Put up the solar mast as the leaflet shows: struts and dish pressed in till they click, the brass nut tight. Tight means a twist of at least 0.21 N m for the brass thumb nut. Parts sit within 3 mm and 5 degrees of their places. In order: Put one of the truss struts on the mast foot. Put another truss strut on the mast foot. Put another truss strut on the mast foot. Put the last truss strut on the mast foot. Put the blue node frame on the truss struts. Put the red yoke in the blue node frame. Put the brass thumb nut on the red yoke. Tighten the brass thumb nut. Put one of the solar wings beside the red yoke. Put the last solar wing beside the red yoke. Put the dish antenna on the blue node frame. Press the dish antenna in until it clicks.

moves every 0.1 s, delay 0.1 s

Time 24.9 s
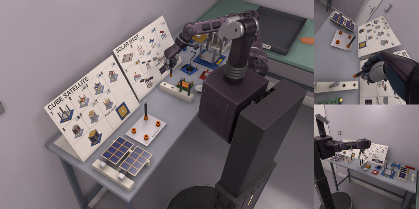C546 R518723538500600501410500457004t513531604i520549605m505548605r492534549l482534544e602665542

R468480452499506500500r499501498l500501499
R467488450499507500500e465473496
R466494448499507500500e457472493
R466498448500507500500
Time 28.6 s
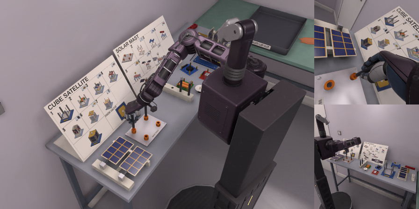C546 R474750473501600498401501488004t513531604i521549605m505548605r491536547l482535543e537677522

R500506498501500500500
R500513498502500501500
R500516499
R501514500
R501514500
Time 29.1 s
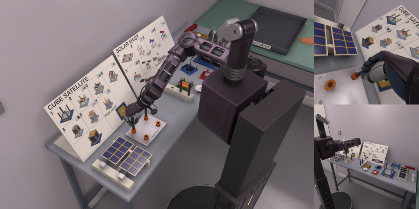C546 R474754472500600500401500488004t513531604i521549605m505547604r491536547l482535543e537680522

R500516500
hold
R500511499
hold
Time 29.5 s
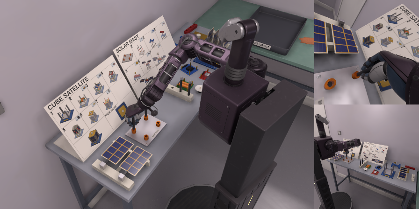C546 R474756472499600501401499488003t511531604i520548605m505545603r491536547l482535543e537682521

hold
R501506499
R501501499
R500497499
R500495499
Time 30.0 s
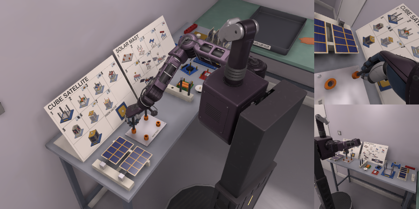C546 R474755472500600501401500488003t511531604i520548605m505546604r491536547l482535543e537682521

hold
Rt502508498
Ri498496499
R500497499t502509497
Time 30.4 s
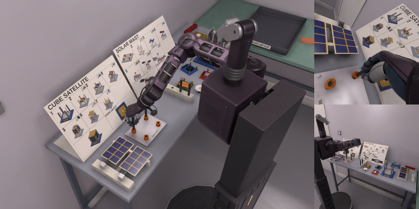C546 R474755472500600501401500488004t511531605i520549605m505546604r491536547l482535543e537681522

hold
R500497499t501505498i500498499m500499499
Rt500500501i501500500m500499500
R500496499t500498500i500502500m500502500
Rt500496500i500504500m500504500
Rt501490499i500509499m500510500r500500501l500500501
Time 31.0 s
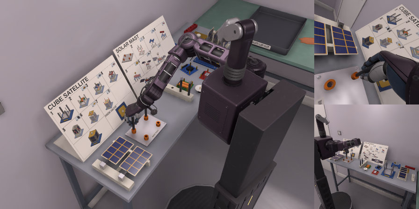C546 R474754472500600500401500488007t511529605i520550606m505547605r491536547l482535543e537681522

Rt501492500i500507500r500498505l500499503
Ri500504500r500499504
Rm500503501r500498504l501499504
Rr500500504l501499503
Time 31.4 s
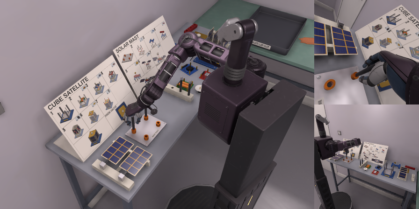C546 R474754472500600500401500488023t512521605i520558605m505556605r491534550l482534546e537681522

R501491499r500500504l501499503
R500474499t500501500r500500502e499475501
R500456499r500500501l500500501
R500445499r500500501
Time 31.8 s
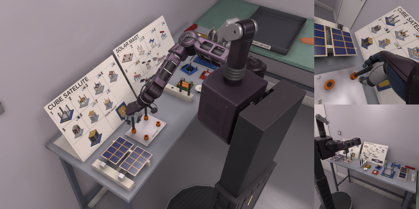C546 R474748473500600500401500488024t512521605i520558605m505558606r492534555l482533549e537673522

R507447506500499500500t500499500i500501500m500501500
R518456519500497500500
R530470532500495499500e540468524
R538483540500493499500e549475527
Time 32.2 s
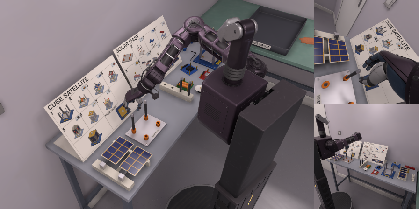C546 R478729477499600500401499486026t512520605i520559605m505559606r492534556l482533550e546659528

R541493544500493499500e553483526
R541498545500493500500e556488523
R541499544500493500500
R541498544500493499500
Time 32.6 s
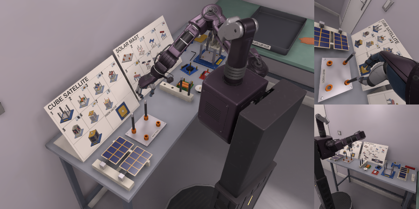C546 R491726492500600500402500478026t512520605i520559605m505559606r492534556l482533550e561654535

R541497544500493499500e558496512
R540498544500493499500e562511512
R541499544500493500500e563519509
R541499545501493499500e561521504
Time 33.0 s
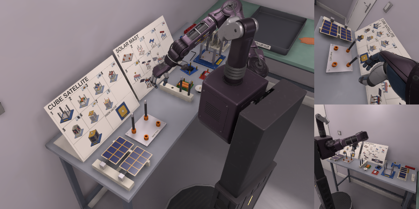C546 R508725511500600500405500468026t512520605i520559605m505559606r492534556l482533550e590655541

R541498544501492499500e555519499
R541500544501492499500e550521496
R537504541500493500500e542518494
R532512534500494499500
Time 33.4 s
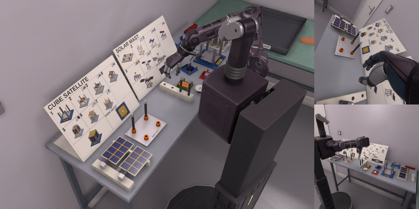C546 R522725526500600500408500460026t512520605i520559605m505559606r492534556l482533550e606661541

R522517524
R512519513501497499500
R504516504
R500510500
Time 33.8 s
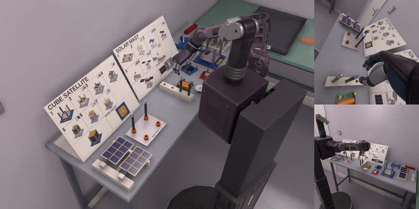C546 R532730537500600500411500455026t512520605i520559605m505559606r492534556l482533550e613667540

R499505499
hold
hold
hold
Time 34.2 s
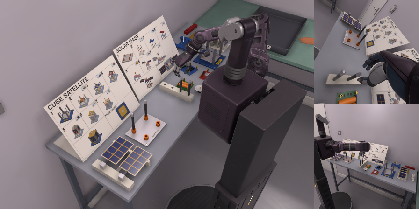C546 R532733537500600500411500454026t512520605i520559605m505559606r492534556l482533550e613668540

hold
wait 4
R499514498
R499530498
R500542498
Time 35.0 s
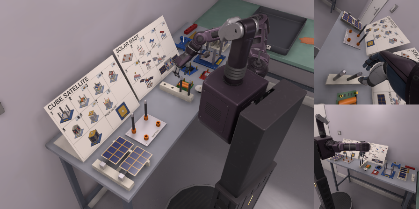C546 R532738537500600500411500454026t512520605i520559605m505559606r492534556l482533550e612670540

R500544499e490517503
R500538499e489513503
R500528499t501507500i500495500m500494500
R500516499
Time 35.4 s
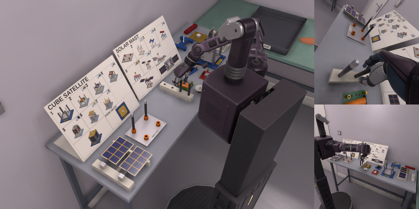C546 R532752537500600500411500454025t512520605i520559605m505559606r492534556l482533550e608675541

Ri500495500m500494500
R500501499t500506500i500495500m500494500
Rt500505500i500495500m500494500
Rt500505500i500495500m500494500
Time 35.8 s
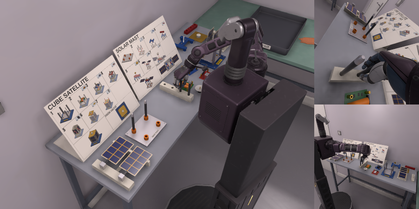C546 R532755537500600500411500454008t513529605i520551605m505549606r492534556l482533550e607677542

Rt500503500i500495500
Rt500501499i500494500m500499499
Rt500505498i499498499m500497498
Rt500511497i499498499m500495498r500500499l500500499
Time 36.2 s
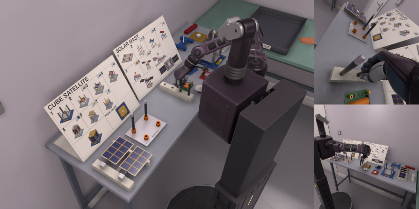C546 R532755537500600500411500454006t513529605i521547606m505548606r492534556l482533550e607677542

Rt501511497r500500497l500500498
hold
R499492499t501508498i499496499r500500498l501500498
R499478499i499496498r500500498l501501498
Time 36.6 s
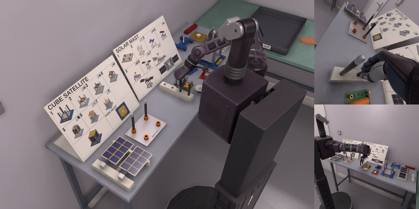C546 R532755537500600500411500454004t513531605i520548606m506548606r492534553l482533548e607677542

R496466493
R492464483
R484471470t500509497r500501498l500500498
R477481458
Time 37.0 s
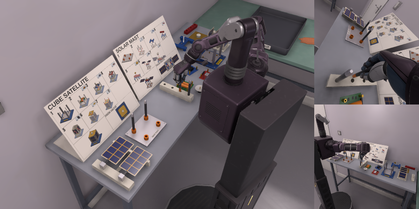C546 R530743533500600500411500455004t513530605i520548605m506547606r492534551l482534546e609672541

R472489449m499495497l500501499e471490505
R470494445t501510497i499496499m499494497r500501499l500501499e463491505
R470497444t501511496r500501498e458495504
R470497444i499495498e454498502
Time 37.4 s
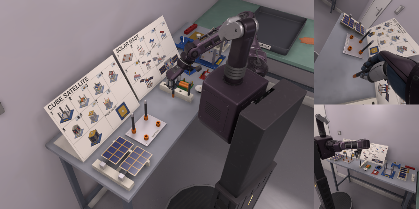C546 R520739515501600501411501454004t513531605i520548605m505547606r492535549l482535544e599667543

R470498444l500500499e453507500
R470498445r500501499e451512497
R472503449499501501500e454518495
R476509455e458523493
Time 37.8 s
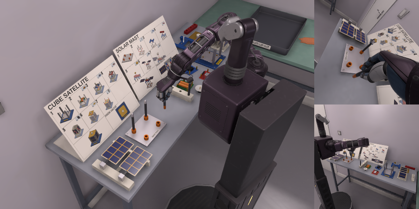C546 R509739494501600501411501454004t513531605i521548605m505547606r492536548l482535543e580668543

R483515467
R490517481
R496515491t500509498i499496499
R499511497t500508498m500495498
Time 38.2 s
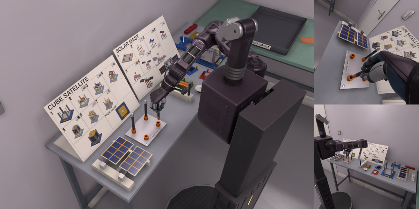C546 R503744483500600500411500455004t513531605i521548605m505547606r492536547l482535543e567677540

R500506499r500499501l500500501
hold
hold
hold
